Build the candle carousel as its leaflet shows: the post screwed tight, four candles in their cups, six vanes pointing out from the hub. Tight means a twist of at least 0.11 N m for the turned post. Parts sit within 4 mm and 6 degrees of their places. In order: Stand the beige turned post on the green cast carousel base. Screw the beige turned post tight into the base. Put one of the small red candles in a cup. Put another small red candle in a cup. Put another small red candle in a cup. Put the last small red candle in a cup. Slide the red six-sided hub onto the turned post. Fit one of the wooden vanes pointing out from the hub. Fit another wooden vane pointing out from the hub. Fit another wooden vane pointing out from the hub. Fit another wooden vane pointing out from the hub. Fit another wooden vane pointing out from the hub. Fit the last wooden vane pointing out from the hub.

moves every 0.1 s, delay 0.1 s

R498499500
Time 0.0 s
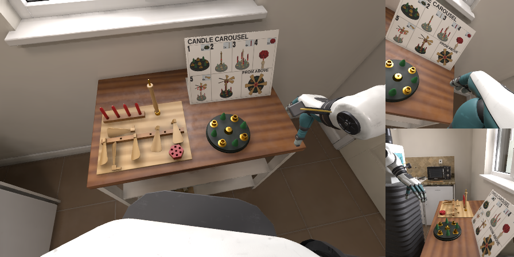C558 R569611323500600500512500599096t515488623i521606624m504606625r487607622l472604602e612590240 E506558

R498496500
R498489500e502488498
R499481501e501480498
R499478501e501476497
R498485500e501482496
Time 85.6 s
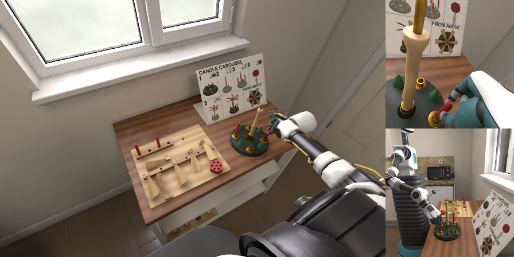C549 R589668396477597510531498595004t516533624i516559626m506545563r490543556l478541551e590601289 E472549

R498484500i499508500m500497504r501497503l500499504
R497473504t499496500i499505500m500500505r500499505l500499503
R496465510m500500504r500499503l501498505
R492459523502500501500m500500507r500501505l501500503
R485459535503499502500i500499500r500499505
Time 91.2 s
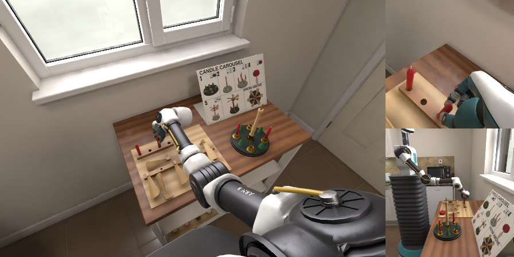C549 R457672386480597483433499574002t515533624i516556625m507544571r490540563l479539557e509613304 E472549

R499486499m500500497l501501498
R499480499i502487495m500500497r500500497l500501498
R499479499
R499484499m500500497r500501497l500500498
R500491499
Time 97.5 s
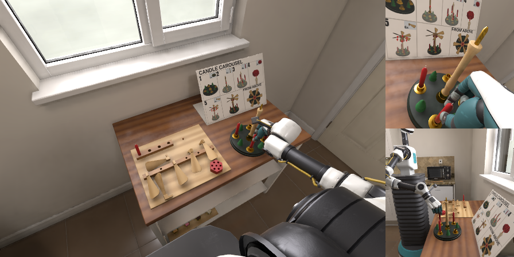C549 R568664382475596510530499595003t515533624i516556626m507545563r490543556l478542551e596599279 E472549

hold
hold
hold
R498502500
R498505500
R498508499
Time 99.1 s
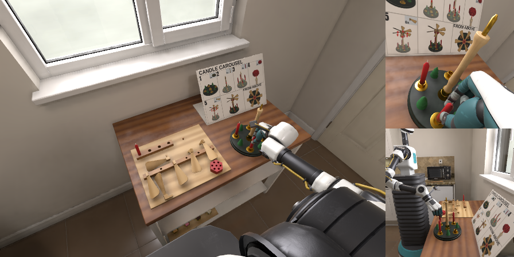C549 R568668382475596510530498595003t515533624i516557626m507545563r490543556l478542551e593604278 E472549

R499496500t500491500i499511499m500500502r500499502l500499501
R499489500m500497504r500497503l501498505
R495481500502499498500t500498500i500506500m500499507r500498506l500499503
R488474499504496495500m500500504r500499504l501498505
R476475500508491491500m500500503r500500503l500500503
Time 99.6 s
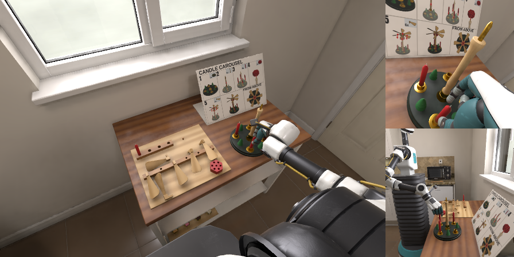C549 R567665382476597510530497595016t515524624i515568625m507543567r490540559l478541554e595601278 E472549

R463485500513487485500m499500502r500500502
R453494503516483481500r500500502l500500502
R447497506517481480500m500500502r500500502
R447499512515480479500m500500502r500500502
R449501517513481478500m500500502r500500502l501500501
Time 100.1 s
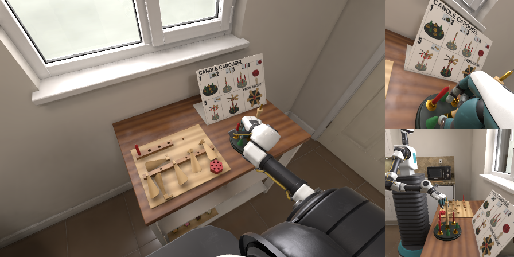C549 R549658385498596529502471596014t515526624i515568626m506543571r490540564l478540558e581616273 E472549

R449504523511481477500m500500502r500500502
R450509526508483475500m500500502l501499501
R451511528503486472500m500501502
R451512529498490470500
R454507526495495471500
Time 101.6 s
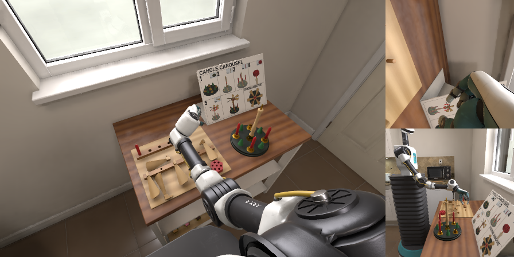C549 R506662407560571538447500585014t515526624i515568626m506544574r490540566l479539560e516621295 E472549

B498498506
B495495517
B491491530
B487488541
B484485551
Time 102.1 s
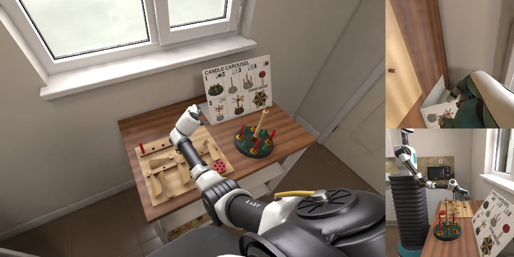C549 R507662407560571538447500585014t515526624i515568626m506544574r490540566l479539560e518621295 E472549

B482481561
B480479567
B479478572
B478477575
B478476576
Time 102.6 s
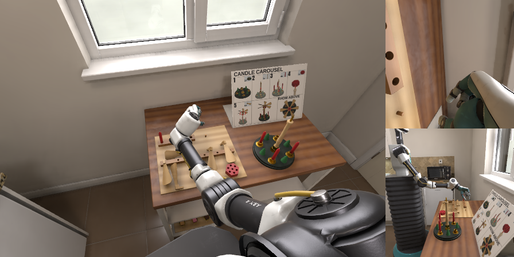C549 R507662408560571538447500585014t515526624i515568626m506544574r490540566l479539560e517621296 E472549

B479477575
B480478572
B481480566
B482482559
B485485550
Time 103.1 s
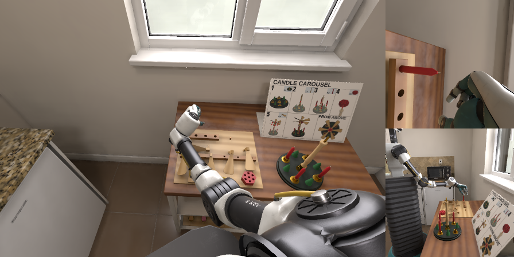C549 R506662408560571538447500585014t515526624i515568626m506544574r490540566l479539560e516621296 E472549

B489489539
B492492527
B495496515
hold
hold
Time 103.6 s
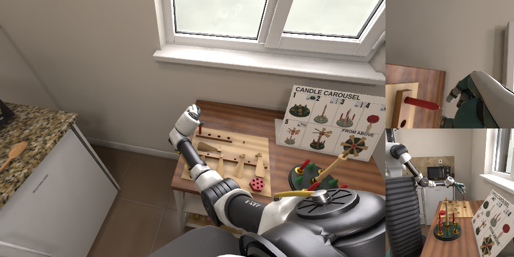C549 R506662407560571538447500585014t515526624i515568626m506544574r490540566l479539560e516621295 E472549

hold
hold
hold
hold
hold
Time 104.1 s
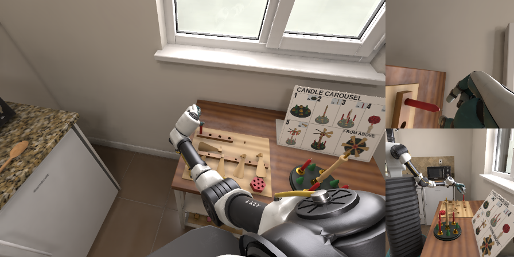C549 R506662407560571538447500585014t515526624i515568626m506544574r490540566l479539560e517621295 E472549

hold
R500504498t500498500i500502500
R501510498500501500500
R502515498
R501516499501501500500
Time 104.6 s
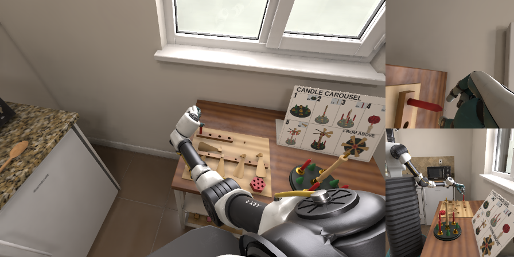C549 R507665407560571538447500585016t515525624i516569626m506544574r490540566l479539560e517621295 E472549

R500516499
R500513499
R500506499500500500500
hold
hold
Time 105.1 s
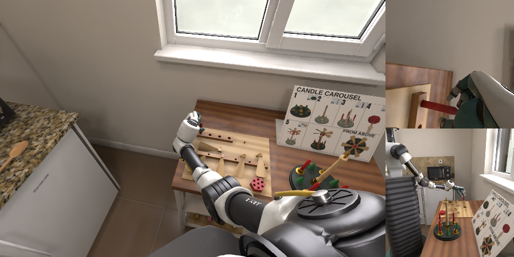C549 R507672407560570537448500585017t515524624i516570626m506544574r490540566l479539560e517621297 E472549

hold
hold
hold
R501498499
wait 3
Rt500506500i500494500
hold
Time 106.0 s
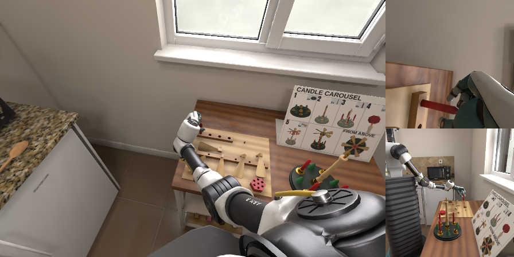C549 R507672407560570537448500585017t515524624i516569626m506544574r490540566l479539560e517621297 E472549

Ri500494500
Rt500504500i500493500
Rt500504500i500493500
Rt500504500i501493500
Rt500505500i501493500
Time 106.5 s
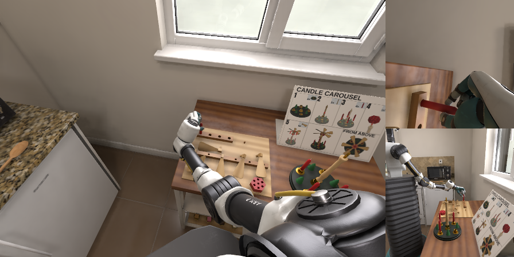C549 R507672407560570537448500585004t515532625i516559626m506544574r490540566l479539560e517621297 E472549

Rt500504499i501494498
Rt501508497i502490496m500500497r500501498l500501498
Rt501513495i502486494r500500497l500500497
R500494498t502514495i502487495m500500497r500500497l501500497
R499486498t502515495i502487495m500500497r500500497l501500497
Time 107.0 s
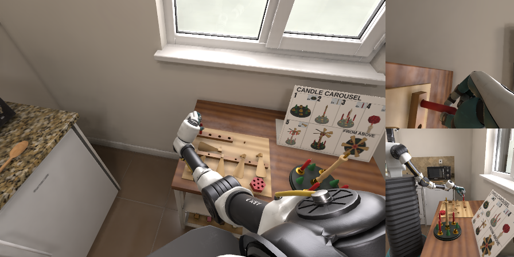C549 R507672407560570537448500585002t515533624i516556626m506544572r490540564l479539558e517621297 E472549

R499480498t501514496m500500497r500500497
R499478498t501509498i502491497m500500497r500500497l500500498
R499483499t501506499i501494498m500500497r500500497l500500498
R499491499t501507498m500500497r500501498
R500496499l500501499
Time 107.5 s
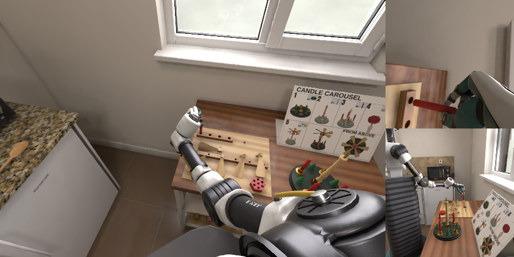C549 R507664407560571537448499585003t515532625i516557626m506544567r490540560l479539554e517621295 E472549

hold
Rr499502499
R500497498
R503492498500501500500
R507485498500503500500
R515472499500506500500
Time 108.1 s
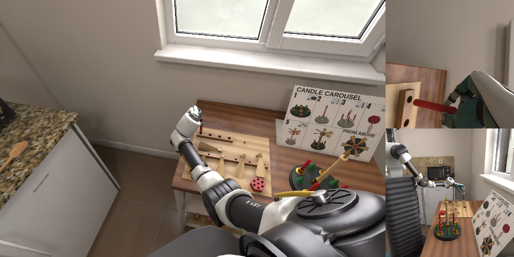C549 R508663407561571537448500586003t515533624i516557626m506544566r490542558l479540553e517622295 E472549

R522459499500508500500
R528446499500509500500
R530441498500511500500t502508498i501493498
R534441497500513499500t502509498i501491498m500500499
R539447494500514499500t502510497i502490497m500501498r500500499l500501499
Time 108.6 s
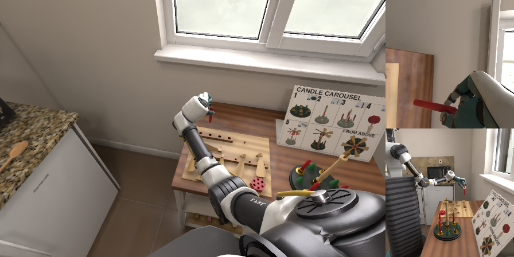C549 R520642406565571528461499592003t515533624i516557626m506544566r490542558l479540553e522621297 E472549

R548460488500516500500t502511497i502488496r500501498
R556473482500517500500t501513496i502487495m500501498l500501498
R560486477500518500500t502514496i502486495
R561493475500518499500i502487495
R561499474500518499500r500500499
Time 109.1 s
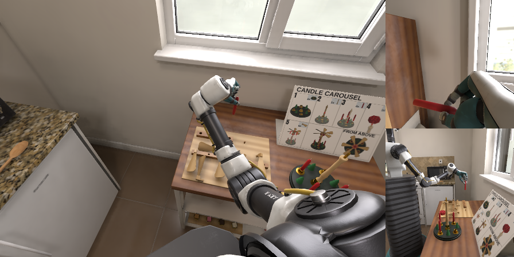C549 R546625399570571509488499599003t516533624i516556626m506545563r490543557l478542551e537620301 E472549

R562500473500518500500
R562499473500518500500
R561497473500518500500
R560496474500517500500
R561496474499517500500
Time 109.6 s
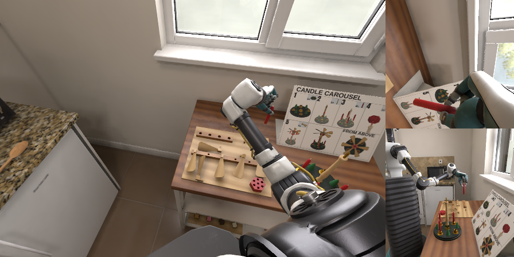C549 R578625384569571487519499598003t516533624i516557626m507545563r490543556l478542551e566615297 E472549

R562500473499517499500
R561505473500517499500
R555515473500516500500
R550525473500514500500
R543534474500512500500
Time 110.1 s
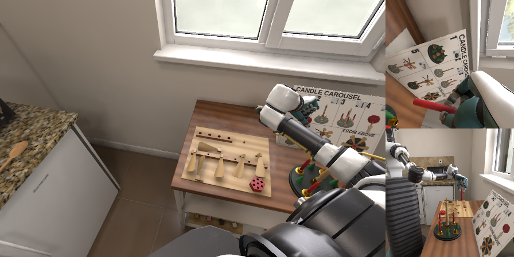C549 R609628370563571467547499588003t516533624i516557626m507545563r490543556l478542551e597590290 E472549

R540540474500510500500
R540543475500510501500t501511497i502489496
R541543476501509501500t501513496i502487495
R538540477501508500500t501514496
R532534479500507499500
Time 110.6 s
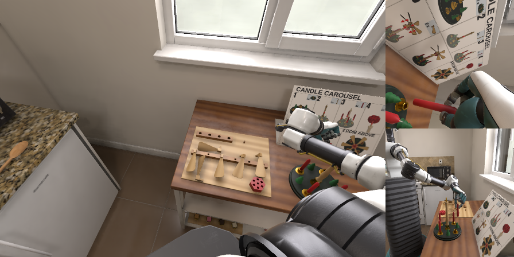C549 R631650356554571456563500577003t516533624i516557626m507545563r490543556l478542551e602586283 E472549

R521523485500504500500
R512514490500502500500
R505505495
Rt501509497i502490497
Rt501506498i501494498
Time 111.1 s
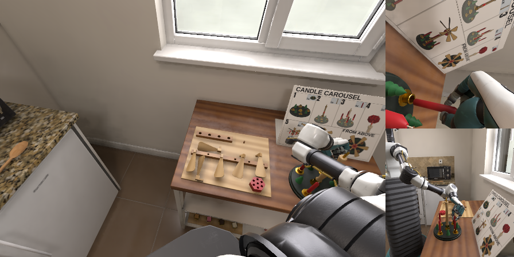C549 R642662349551571451569500572003t515533624i516557626m507545563r490543556l478542551e599594280 E472549

Rm500499501r500500501l501500501
Rm500499502r500499502l501499502
hold
hold
R498498500
R497498500
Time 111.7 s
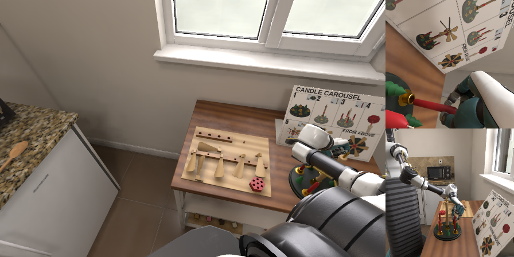C549 R642662349551571452569500572003t516533624i516557626m507544565r490542558l479541553e599594280 E472549

R498498500
hold
R499498500
hold
R499499501
R499500502
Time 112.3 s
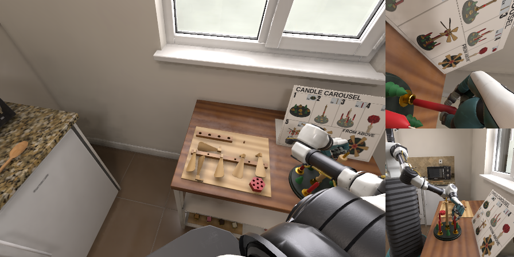C549 R641662349551571452569500572003t516533624i516557626m507544565r490542558l479541553e599594280 E472549

R499501503
R498501502
R498500500
R499499499
hold
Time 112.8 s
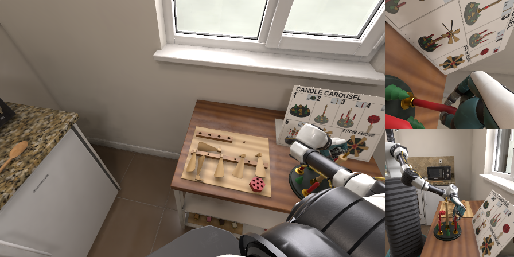C549 R641663350551571452569500572003t516533624i516557626m507544565r490542558l479541553e597597280 E472549

hold
hold
R499498499500500499500
R500498499500500498500
hold
hold
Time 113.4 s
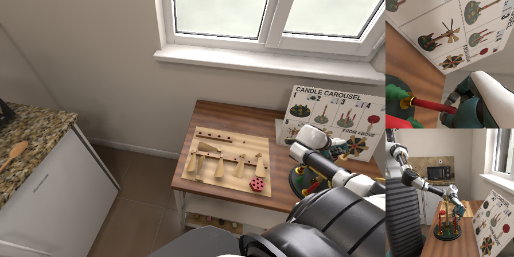C549 R642663350552570452569499572003t516533624i516557626m507544565r490542558l479541553e596598280 E472549

hold
R498499500499500500500
R498500500
R498502500
R498503499
hold
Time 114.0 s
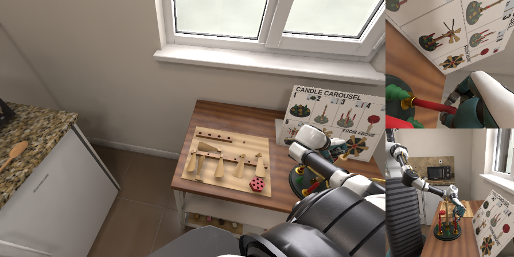C549 R641664350552570451569499572003t516533624i516557626m507544565r490542558l479541553e595599281 E472549

R499499500500500499500
R499498500
hold
hold
hold
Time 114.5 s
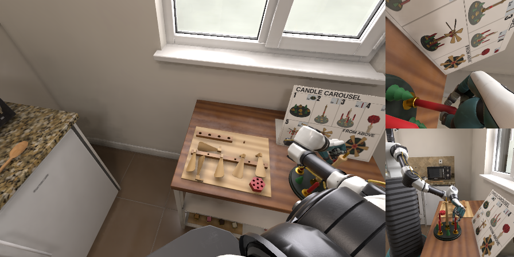C549 R641665350552569451569499572003t516533624i516557626m507544565r490542558l479541553e594600281 E472549

R499501499
R500504498500500501500
R500506498501500501500
R499506499501500501500
R498504500
hold
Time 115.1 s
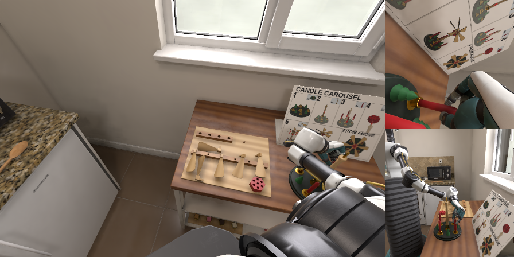C549 R642668350551571451569499572003t516533624i516557626m507544565r490542558l479541553e593602281 E472549

hold
Rm500500501r500500501
hold
Rt500503499i500497499
R499498499t501500500i500499500m500500499r500500499
R499497499t500498500i500502500m500500499
Rt500496500i499504500
